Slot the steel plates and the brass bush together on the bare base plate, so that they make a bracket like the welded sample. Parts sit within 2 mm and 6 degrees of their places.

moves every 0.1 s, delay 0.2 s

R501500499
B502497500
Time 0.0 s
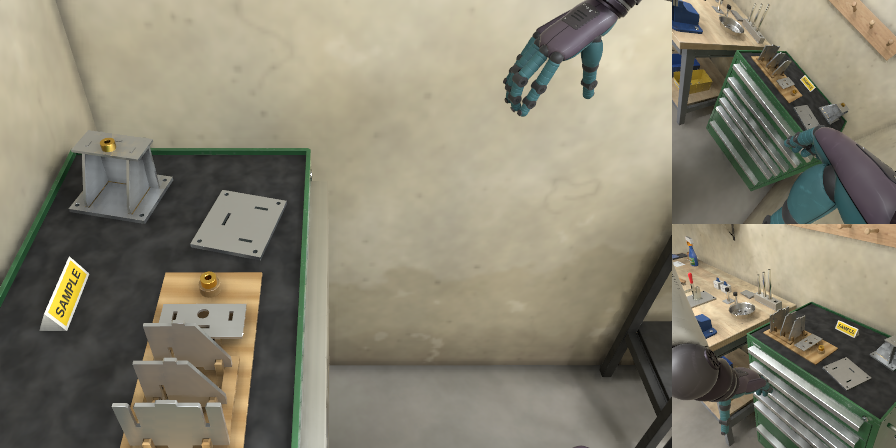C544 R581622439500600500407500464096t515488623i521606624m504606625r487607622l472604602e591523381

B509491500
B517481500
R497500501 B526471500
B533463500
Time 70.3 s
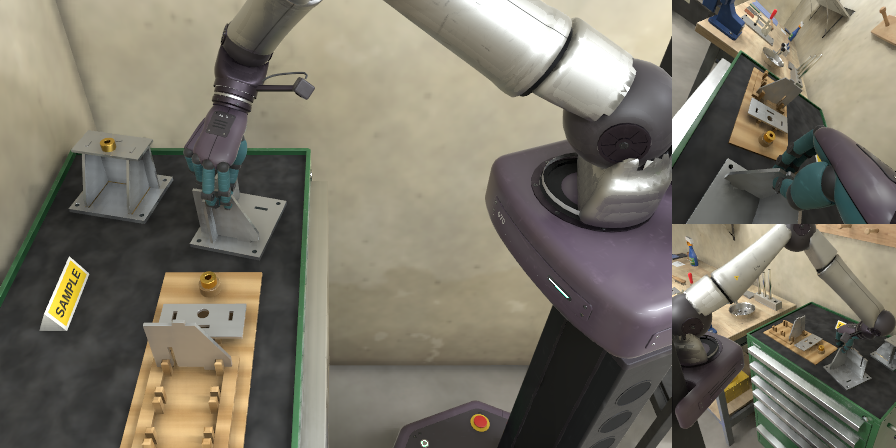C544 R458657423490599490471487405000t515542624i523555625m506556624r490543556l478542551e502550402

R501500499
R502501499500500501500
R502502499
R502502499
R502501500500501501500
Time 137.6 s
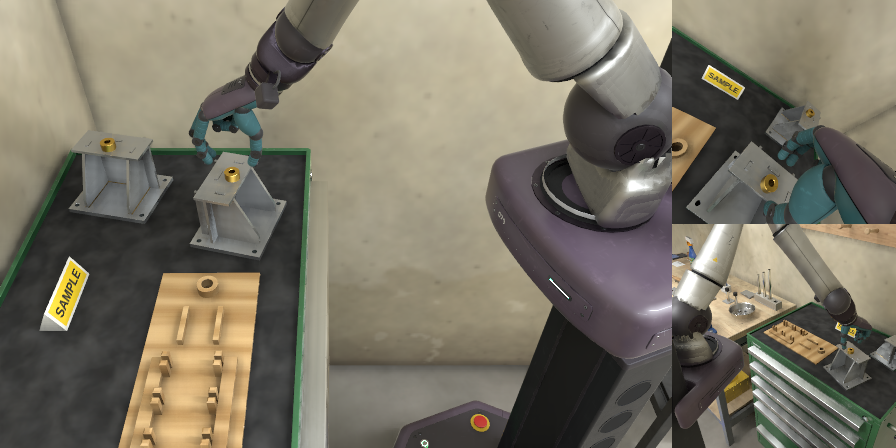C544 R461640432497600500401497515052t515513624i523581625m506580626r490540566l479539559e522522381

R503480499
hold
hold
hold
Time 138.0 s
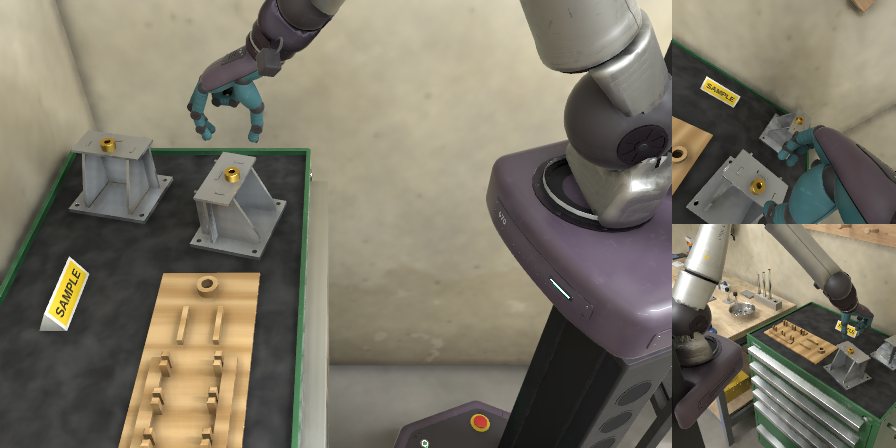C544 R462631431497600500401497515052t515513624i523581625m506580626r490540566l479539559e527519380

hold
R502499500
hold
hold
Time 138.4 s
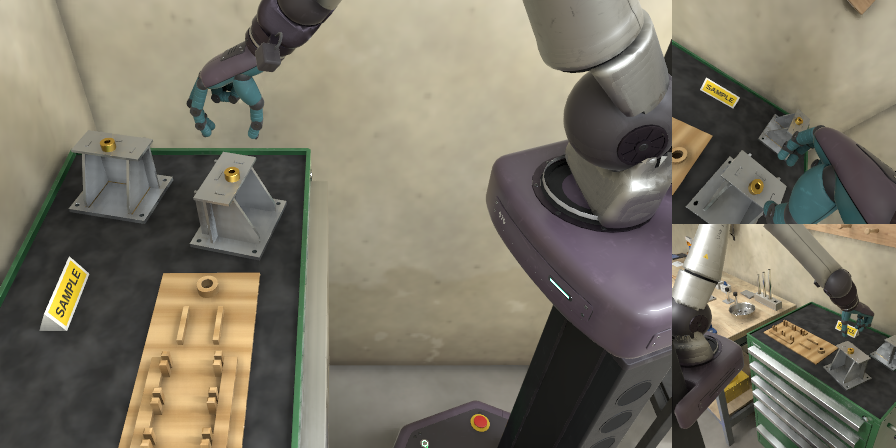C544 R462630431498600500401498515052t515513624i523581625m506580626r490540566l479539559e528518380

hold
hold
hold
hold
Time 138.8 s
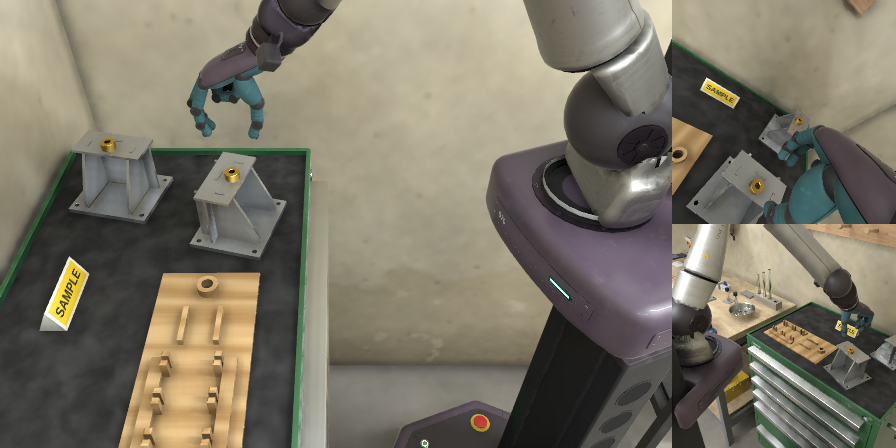C544 R462630431498600500401498515052t515513624i523581625m506580626r490540566l479539559e528518380

hold
hold
hold
hold
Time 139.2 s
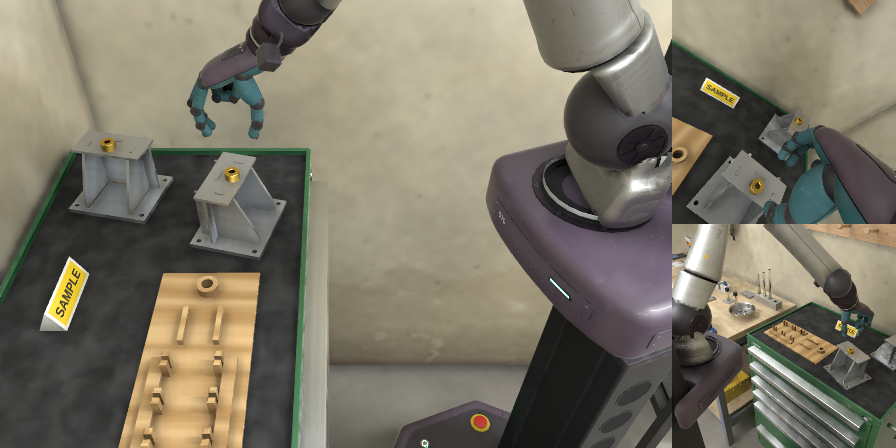C544 R462630431498600500401498515052t515513624i523581625m506580626r490540566l479539559e528518380

done
